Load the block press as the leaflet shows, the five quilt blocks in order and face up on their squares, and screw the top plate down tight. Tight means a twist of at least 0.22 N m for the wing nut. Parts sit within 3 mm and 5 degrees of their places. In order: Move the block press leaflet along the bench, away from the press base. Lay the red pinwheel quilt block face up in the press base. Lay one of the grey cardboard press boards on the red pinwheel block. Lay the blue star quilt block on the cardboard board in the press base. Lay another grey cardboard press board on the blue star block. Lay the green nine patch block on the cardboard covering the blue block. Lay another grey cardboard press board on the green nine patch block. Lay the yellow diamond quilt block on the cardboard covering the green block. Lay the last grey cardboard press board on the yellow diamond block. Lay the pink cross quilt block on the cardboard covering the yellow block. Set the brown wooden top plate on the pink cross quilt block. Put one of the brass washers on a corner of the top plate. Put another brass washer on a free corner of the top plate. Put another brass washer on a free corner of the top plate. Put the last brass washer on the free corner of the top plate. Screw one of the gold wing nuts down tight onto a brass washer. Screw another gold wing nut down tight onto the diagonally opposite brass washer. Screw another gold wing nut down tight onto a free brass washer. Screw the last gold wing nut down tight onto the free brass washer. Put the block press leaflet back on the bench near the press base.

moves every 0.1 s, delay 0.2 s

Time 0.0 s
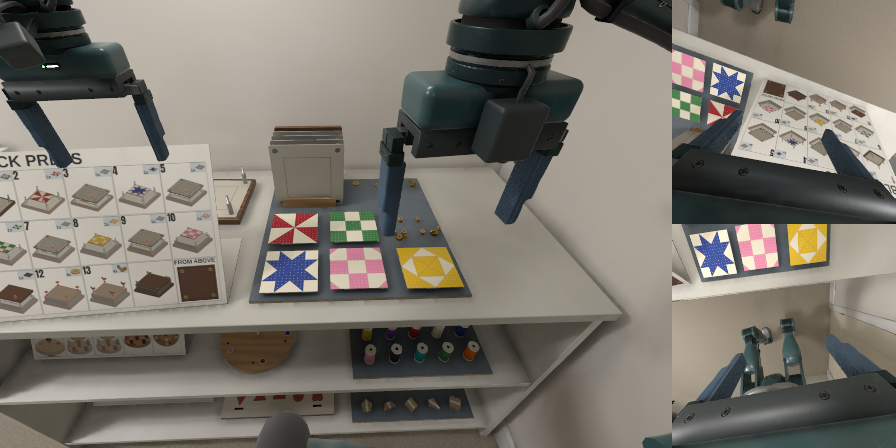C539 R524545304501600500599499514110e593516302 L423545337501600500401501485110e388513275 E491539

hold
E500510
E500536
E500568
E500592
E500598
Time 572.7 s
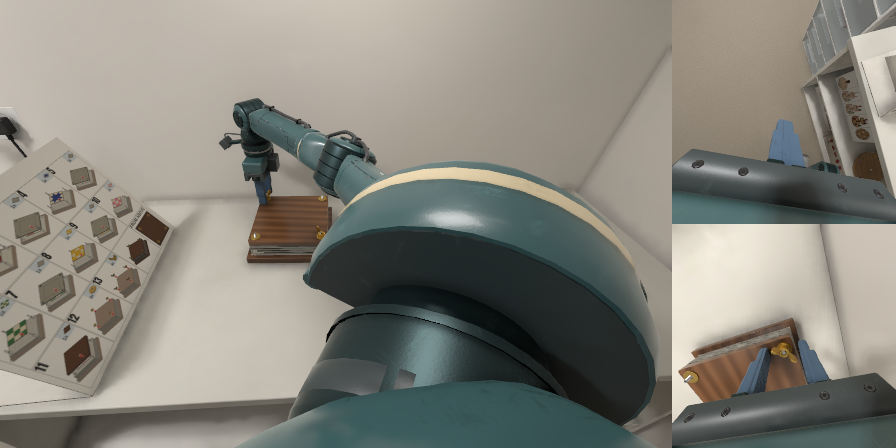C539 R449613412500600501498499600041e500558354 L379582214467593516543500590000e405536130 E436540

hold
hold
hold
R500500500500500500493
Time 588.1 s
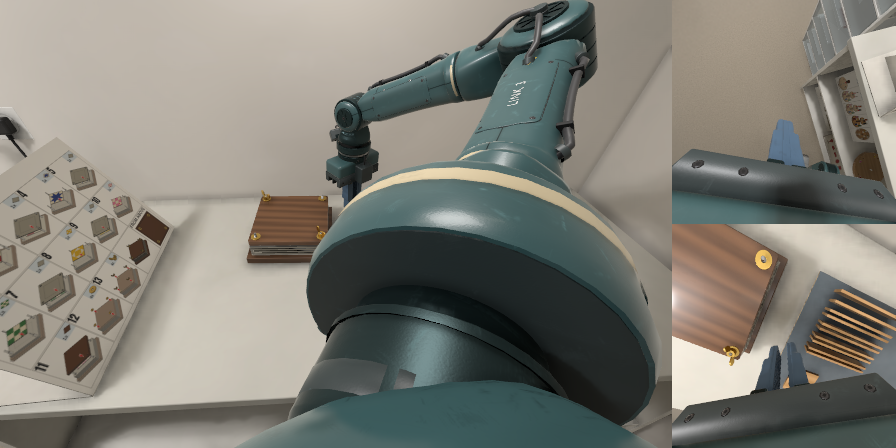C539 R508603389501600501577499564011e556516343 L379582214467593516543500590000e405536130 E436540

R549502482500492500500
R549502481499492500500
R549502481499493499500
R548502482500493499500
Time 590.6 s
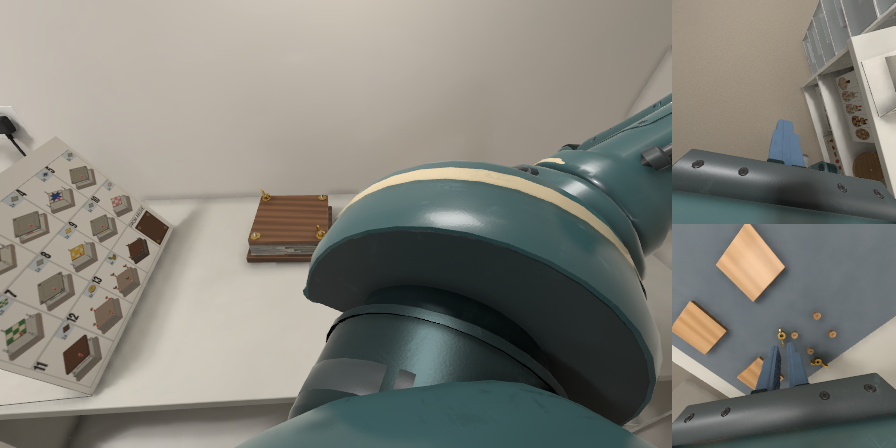C539 R595612356501600501546499589011e582505302 L378582214467593516543500590000e405536130 E436540

R500516497500504500500
R500516498500503500500
R501513499
R500508500
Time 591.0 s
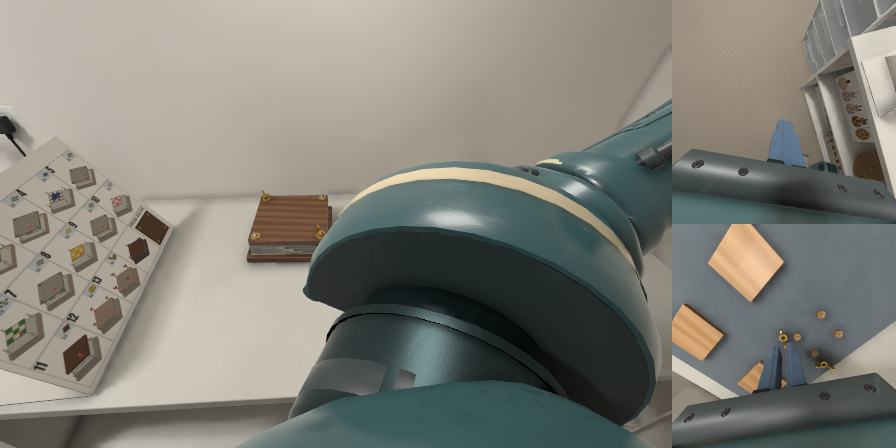C539 R595617355501600501550499586008e583507304 L379582214467593516543500590000e405536130 E436540

R500504500
R500502500
hold
hold
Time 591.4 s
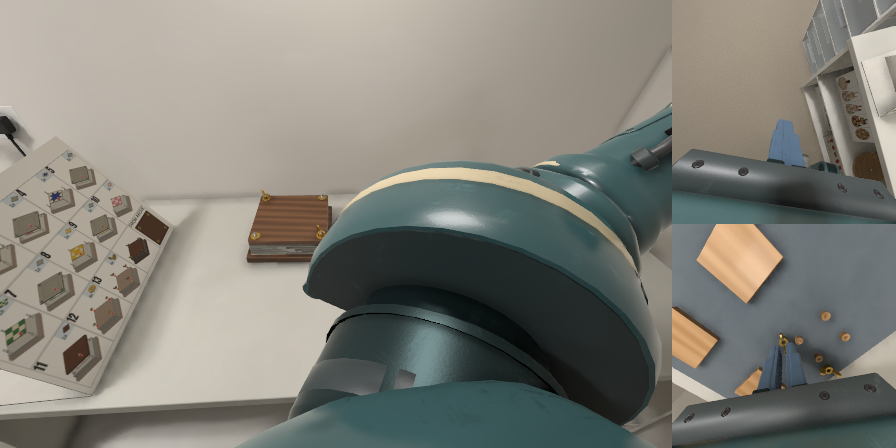C539 R595621355501600501551499586008e584509305 L379582214467593516543500590000e405536130 E436540

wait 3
R499500500
R498500501
R498501502
R499502501
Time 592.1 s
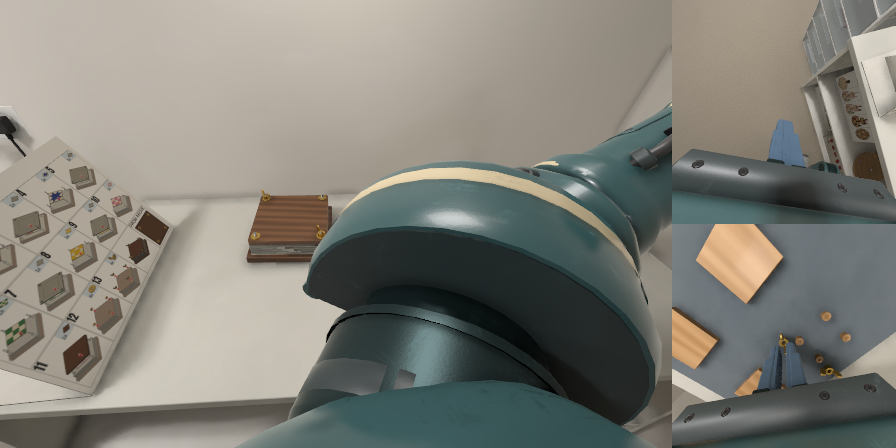C539 R595621355501600501551499586008e584509306 L379582214467593516543500590000e405536130 E436540

R500504500
R501505500
R501505500
R500504500
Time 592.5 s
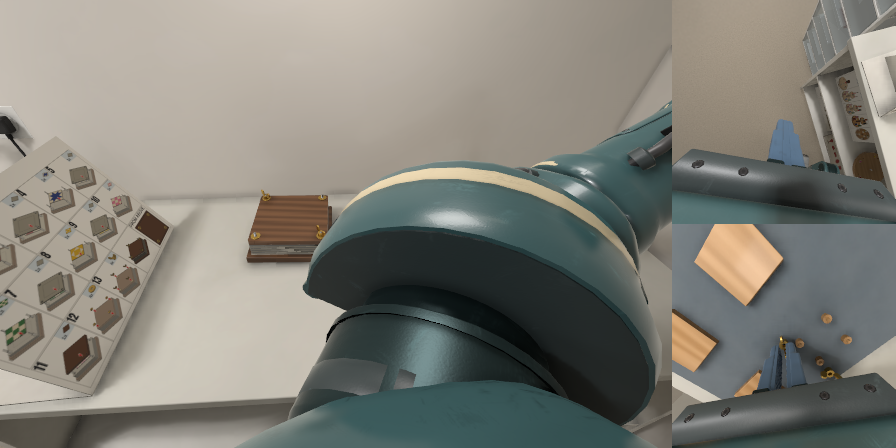C539 R594623355501600501551499586008e584510306 L379582214467593516543500590000e405536130 E436540

R500503500
R500502500
R500502500
hold
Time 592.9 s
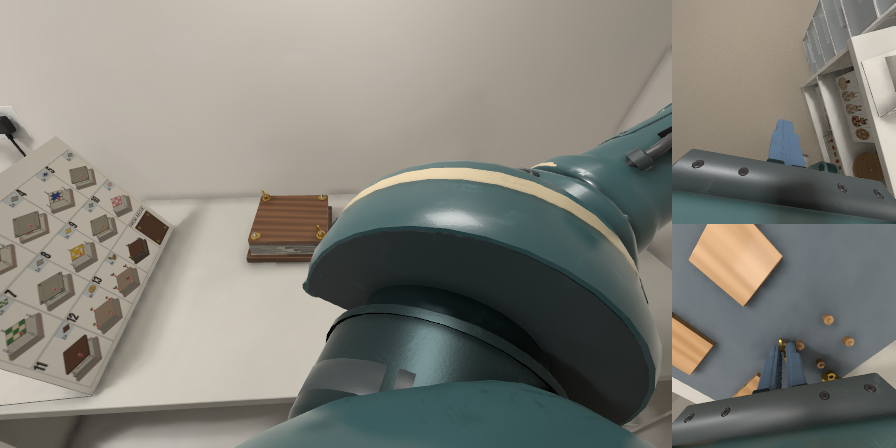C539 R594624355501600501551499586008e584511307 L379582214467593516543500590000e405536130 E436540

R500501500
R500502500
R500502500
R500502500
